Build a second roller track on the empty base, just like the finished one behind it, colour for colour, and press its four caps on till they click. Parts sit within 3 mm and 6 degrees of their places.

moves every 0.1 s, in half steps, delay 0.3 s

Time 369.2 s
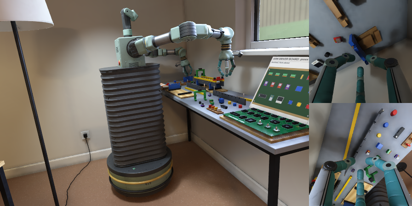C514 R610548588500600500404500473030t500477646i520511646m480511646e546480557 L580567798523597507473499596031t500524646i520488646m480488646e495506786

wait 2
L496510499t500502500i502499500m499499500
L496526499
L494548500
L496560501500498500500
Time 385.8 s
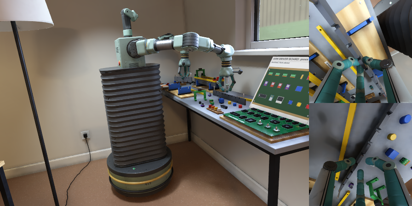C514 R611573590500600500404500473030t500477646i520511646m480511646e549493559 L554559667493600499404493473003t500514646i505495643m494495644e531481730

R496510499 L498520501510500499500m515510488
R495524497 L499540498518500497500
R495544497 L499540498518500497500
R496556499
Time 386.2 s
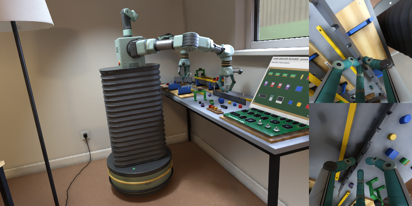C514 R611573590500600500404500473030t500477646i520511646m480511646e549493559 L554559667493600499404493473003t500513645i505495643m494495643e531482730

R496546501 L498512501
L499504502
L496508501
L496514501
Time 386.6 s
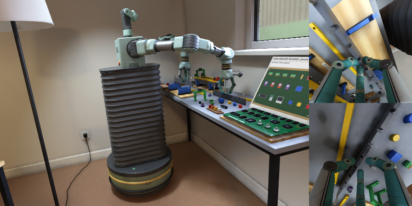C514 R610579589500600500404500473030t500477646i520511646m480511646e550496560 L554564666494600507404496473003t500513645i505495643m494495643e532483725

L496518501
L496520501
L496516501
L494510500
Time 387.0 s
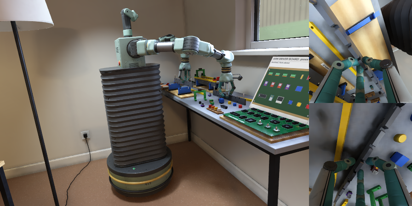C514 R610583589500600500404500473030t500477646i520511646m480511646e550499560 L554566667494600508404497472003t500513645i505495643m494495643e533484724

L494506500
L494506500
L496512501
L499516502
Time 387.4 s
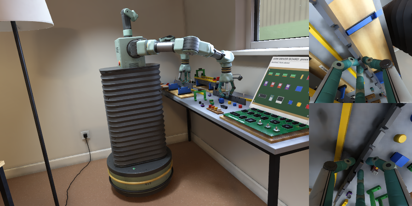C514 R610583589500600500404500473030t500477646i520511646m480511646e550499560 L554569667494600508404497472003t500513645i505495643m494495643e533486724

L499514502
hold
hold
hold
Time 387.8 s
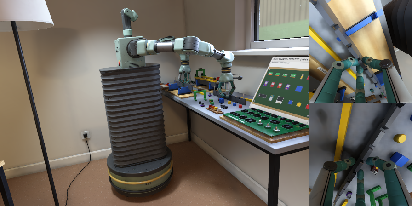C514 R610583589500600500404500473030t500477646i520511646m480511646e550499560 L554571666494600508404497473003t500513645i505495643m494495643e533487724

Rt500508500i493496500m507496500 Lt500491496i492506495m508506495
Rt500511500i490494500m510494500 Lt500501500i499500500m501500500
Rt500503499i496498498m504498498 Lt500502500i501499500m499499500
Rt500510495i486492492m514492492 Lt500502500i502499500m498499500
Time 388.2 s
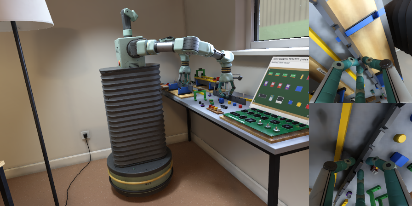C514 R610583589500600500404500473029t500477646i520511646m480511646e550499560 L554572666494600508404497472003t500513645i505495643m494495643e533488723

Rt500518490i478487485m522487485 Lt500503500i503499500m497499500
Rt500523488i475485482m525485482 Lt500507500i508496501m492497501
Rt500523487i481486485m519486485 Li510496502m491496502
Rt500522487i480486484m520486484 Li509497502m492496502
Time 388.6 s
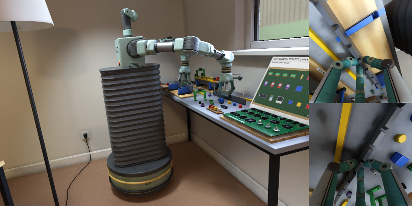C514 R610583589500600500404500473007t500486645i508506643m492506643e550499560 L554572667494600508404497472009t500516646i507493644m492493644e533488723

Li506498501m495498501
Lt500500501i504499501m496499501
R498486501 L498488501
R496470501t500521488 L498474501
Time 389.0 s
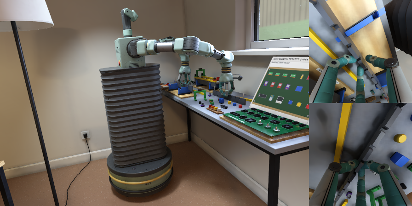C514 R610583589500600500404500473003t500487645i506506643m495506643e550499560 L554572666494600508404497472026t500523646i517490646m483489646e533488723

R493446504i480486484 L495452505500496500500
R488420509 L488430516502490499500
R475398523t500520488m519486484 L477418539503476497500e487452545
R461384541i481487485m519487485 L460420568505456497500
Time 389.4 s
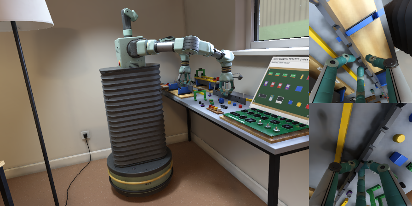C514 R610581589500600500404500473003t500487645i506505643m495506643e550498560 L554571666494600508404497472029t500523647i519489646m480489646e533488723

R442384561501500498500 L447430597507438494500
R425394578i482487485m518487485 L438444616509426494500
R412410591t500519489 L434458625510420491500
R402426600i482487486m518487486 L432468628512418491500
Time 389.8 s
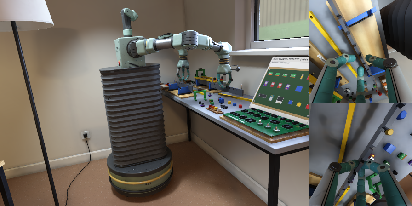C514 R607567592501600500404501473003t500487645i505506643m495506643e548491557 L551559672495599508409498460029t500523647i520489646m480489646e531480729

R397442604499500498500 L430476628512416491500
R392456607e509472520 L429480631512416491500
R390466610501500498500e516476531 L429484631512414491500
R389472612i483488486m517488486 L429488631511414489500
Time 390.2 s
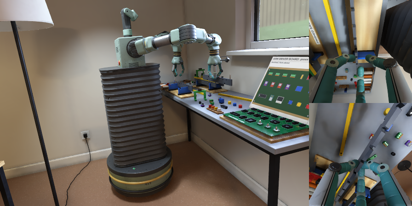C514 R594554606502600501404502473003t500487645i505506643m495506643e545483555 L541553691495599511432505427029t500523647i520489646m480489646e525475747

R388480615t500518489 L429492631511414489500
R387486613502500499500 L429492629511416487500
R388492615501500498500 L431494624511420487500
R389496612 L436496616509424487500
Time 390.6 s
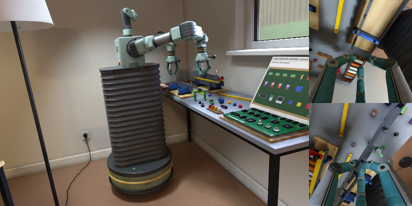C514 R579549623504600501404504474003t500487645i506506643m495506643e547479558 L531551711495599515471513405029t500523647i520489646m480489646e515473764

R390500614 L446498593508438490500
R389504612501500498500 L464498559
R389510612t500519489 L481498530503480497500
R390518610
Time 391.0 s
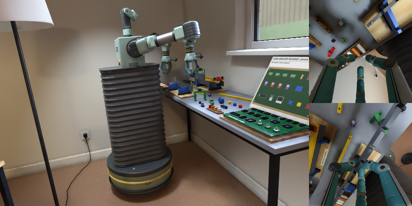C514 R562548640505600501404505474003t500487645i505506643m495506643e553478568 L521550729495598517513518402029t500523647i520489646m480489646e500474780

R395532604502500499500
R400550599e523538649
R416564582
R439572558502498499500
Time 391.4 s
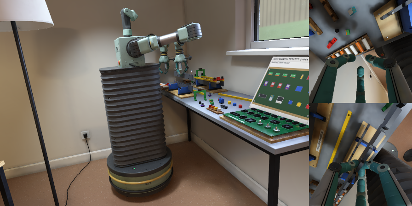C514 R546550657506600501404506474003t500487645i505506643m495506643e559479587 L518551735495598518526519405029t500523647i520489646m480489646e493475786

R465562532t500518489
R483542513 L499496496
hold
hold
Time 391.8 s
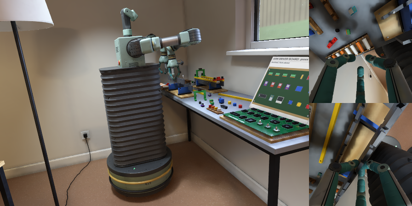C514 R534560669507600501404507473003t500487645i505506643m495506643e563485607 L518551735495598518526519405029t500523647i520489646m480489646e493475786

hold
hold
hold
hold
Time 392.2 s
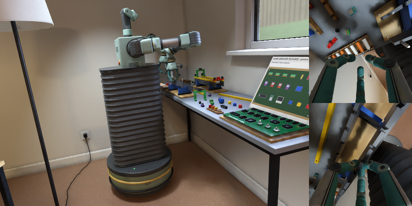C514 R533564671507600502404507473003t500487645i505506643m495506643e563489610 L518550735495598518526519405029t500523647i520489646m480489646e493475786

R499498496 L499498496
R500498494
hold
L499498496
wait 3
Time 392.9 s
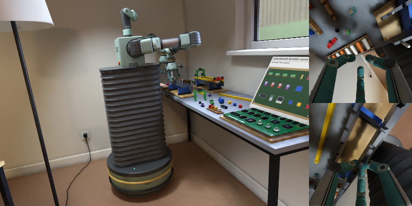C514 R533564670507600502404507473003t500487645i505506643m495506643e563490610 L518551735495598518526519405029t500523647i520489646m480489646e493475786

R500502500499502502500
R502508501498502507500
R502516501
R502520499497500505500
R499522498
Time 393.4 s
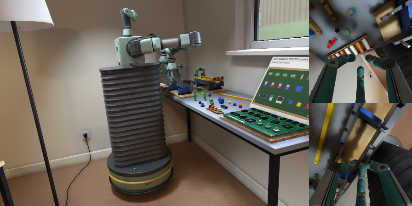C514 R533564670506600502404506473003t500487645i506506643m495506643e563490610 L518551735495598518526519405029t500523647i520489646m480489646e493475786

R499520498
R497516497
R495510497
R495506497
